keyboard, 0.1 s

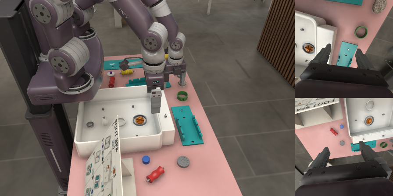R 20 524 596, 1 100 0, -13 0 99, 94. L 127 710 926, -1 100 0, 98 1 21, 78. Base. Camera 1637, 0 66 75, 100 0 0

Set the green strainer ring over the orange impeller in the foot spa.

L> d10 f4 w10
